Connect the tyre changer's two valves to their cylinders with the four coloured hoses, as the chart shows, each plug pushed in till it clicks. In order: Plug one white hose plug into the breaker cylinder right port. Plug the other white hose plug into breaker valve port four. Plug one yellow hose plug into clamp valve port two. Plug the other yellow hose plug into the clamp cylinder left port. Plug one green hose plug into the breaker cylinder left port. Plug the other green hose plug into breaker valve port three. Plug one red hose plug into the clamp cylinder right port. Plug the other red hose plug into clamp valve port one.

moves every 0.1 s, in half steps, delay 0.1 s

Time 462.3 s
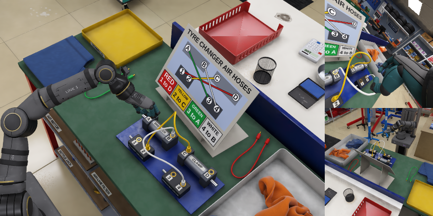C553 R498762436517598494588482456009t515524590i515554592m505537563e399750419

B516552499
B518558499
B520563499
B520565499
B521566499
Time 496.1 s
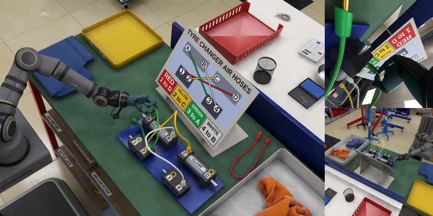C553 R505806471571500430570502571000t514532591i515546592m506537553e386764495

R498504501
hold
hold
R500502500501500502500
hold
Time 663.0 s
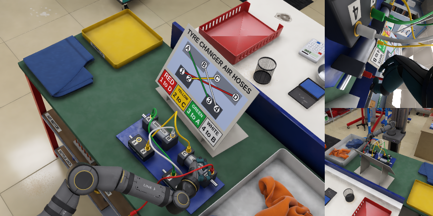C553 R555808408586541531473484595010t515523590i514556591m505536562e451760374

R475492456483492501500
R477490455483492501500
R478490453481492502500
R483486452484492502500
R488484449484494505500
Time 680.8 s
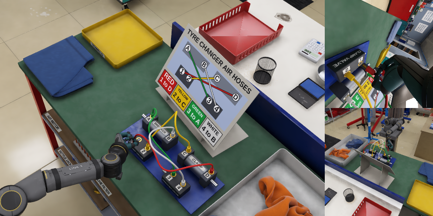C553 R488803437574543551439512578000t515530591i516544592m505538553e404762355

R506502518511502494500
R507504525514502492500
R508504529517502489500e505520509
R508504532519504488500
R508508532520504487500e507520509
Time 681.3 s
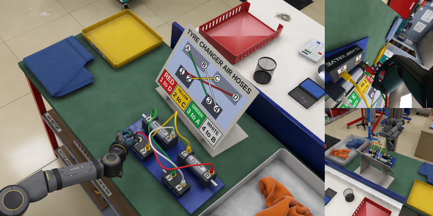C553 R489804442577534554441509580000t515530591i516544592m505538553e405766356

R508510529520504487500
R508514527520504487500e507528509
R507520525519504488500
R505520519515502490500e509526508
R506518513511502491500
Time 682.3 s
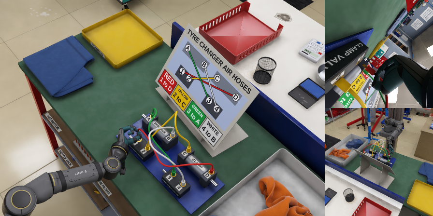C553 R491808449582517555444502583000t515530591i516544592m505538553e407774359

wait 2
R502500499e504492499
R503504498
R503508498e510488500
R503510498
R503508498e513486500
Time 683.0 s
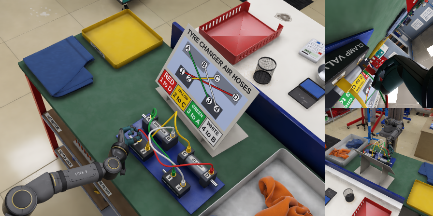C553 R491808449582517555444502583000t515530591i516544592m505538553e407773359

R503506498
Re510486500
hold
R500500500
hold
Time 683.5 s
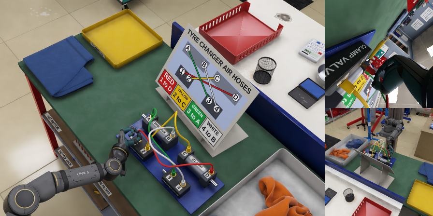C553 R491810449582517555444502583000t515530591i516544592m505538553e409770359

hold
hold
hold
R503500500
Re509492498
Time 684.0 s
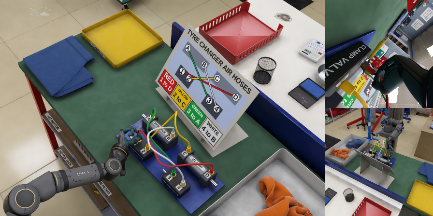C553 R491810449582517555444502583000t515530591i516544592m505538553e409770359

R503504500
R502504499e512486499
R502504499
R502504499
R502506499
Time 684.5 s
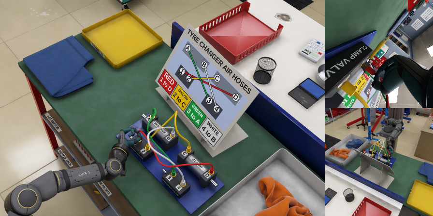C553 R491811449582517555444502583000t515530591i516544592m505538553e411769358

R500506497
hold
hold
R503498500
R503498500
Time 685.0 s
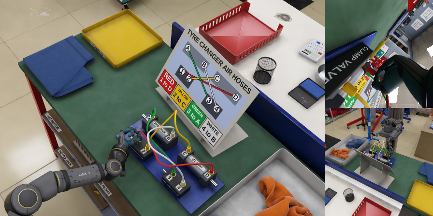C553 R491811449582517555444502583000t515530591i516544592m505538553e411769358

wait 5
R502498499
hold
R501496502
R501498502
R501500502
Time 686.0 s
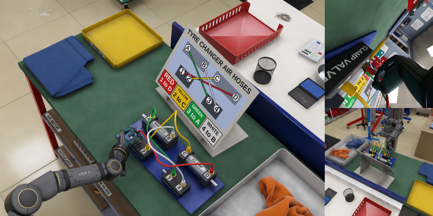C553 R491811449582517555444502583000t515530591i516544592m505538553e411769358

R503504500
R502504499
R502506499
R502506499
R502506499
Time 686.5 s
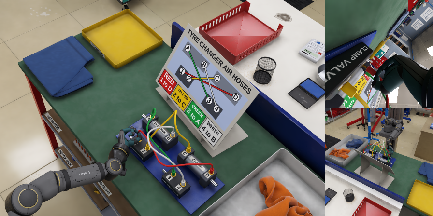C553 R491811450582517555444502583000t515530591i516544592m505538553e411769359

R502500499
hold
hold
R503500500
hold
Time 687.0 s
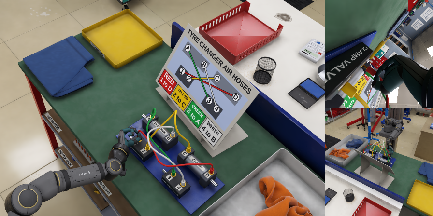C553 R491811450582517555444502583000t515530591i516544592m505538553e411769359

hold
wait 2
R502498499
hold
R503496500
R503494500
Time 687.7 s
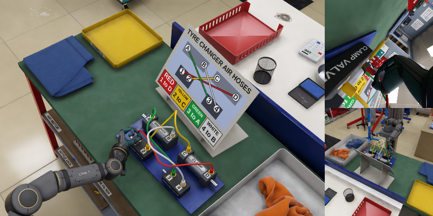C553 R491811450582517555444502583000t515530591i516544592m505538553e411769359

hold
hold
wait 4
R503500500
R502502499
R502504499
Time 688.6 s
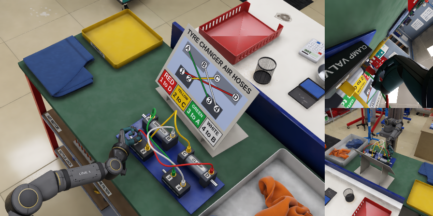C553 R492810450582517555444502583000t515530591i516544592m505538553e411769359

R502506499
R502506499
R502506499
R502506499
R502500499
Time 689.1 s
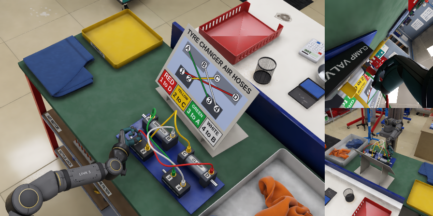C553 R492811450582517555444502583000t515530591i516544592m505538553e411769359

R502498499
hold
hold
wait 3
R502500499500504500500
R500502497501508502500
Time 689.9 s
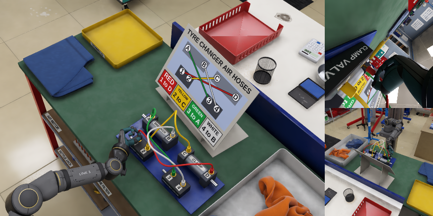C553 R492811450582517555444502583000t515530591i516544592m505538553e411769359

R500500497503516500500
R500500500502524499500
R500500500502528499500e472512497
R500500500502532499500e475510497
R500498497503532500500
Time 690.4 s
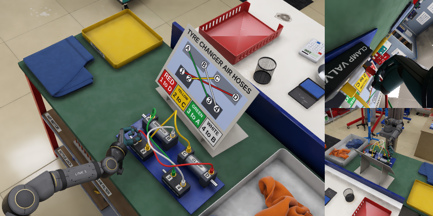C553 R492811450587517546453502588000t515530591i516544592m505538553e408771358

R500500497503534500500e475518497
R500500497502534499500
R500500497502534499500e473542498
R499500498502530499500
R499500498501524502500e482544499
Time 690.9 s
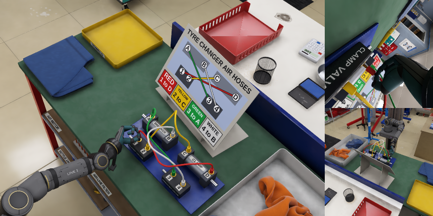C553 R492811449596515524476500597000t515530591i516544592m505538553e402777358

R497500500501516502500
hold
hold
hold
hold
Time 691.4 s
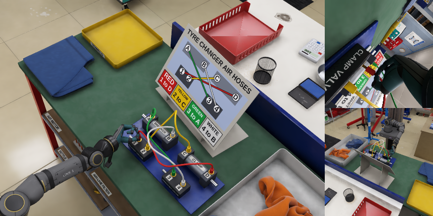C553 R492811448597516516484500599000t515530591i516544592m505538553e400781358

hold
hold
R503498500
R503496500e503490500
R503494500
R503492500
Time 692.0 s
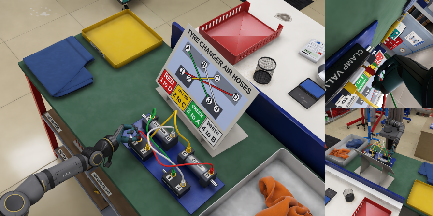C553 R492811448597516516484500599000t515530591i516544592m505538553e401781358

R503494500e506486501
R504496502
hold
Rt501508496
hold
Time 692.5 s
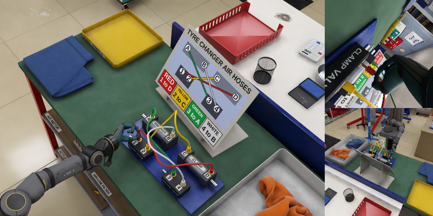C553 R492810449597516516484500599000t515530591i516544592m505538553e402779358

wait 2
R503498500
Re506494501
R503500500
R503502500
R503504500e507494502
R502506499
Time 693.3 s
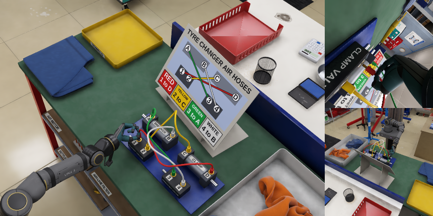C553 R493810449598516516484499599000t515530591i516544592m505538553e403778358

R502506499e508488501
hold
R502504499
R503504498e506490501
hold
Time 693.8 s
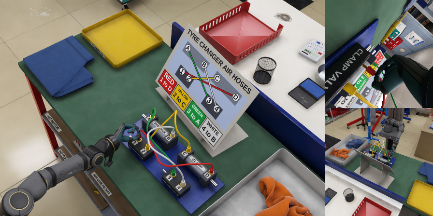C553 R493811449598516516484499599000t515530591i516544592m505538553e404777358

R502500499
Re497506500
hold
hold
hold
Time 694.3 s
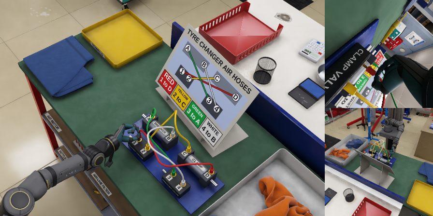C553 R493811449597516516484499599000t515530591i516544592m505538553e404776358

hold
hold
R503500500498500501500
R503500500495500504500
R505500503491500507500
R507500505489500511500
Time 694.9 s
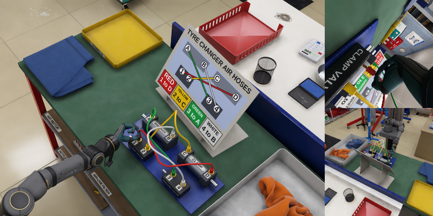C553 R493811449597517515484500599000t515530591i516544592m505538553e404776358

R508500504487500516500
R510500503485500517500
R510500503485500517500
R508500504485500517500
R508500504486500514500
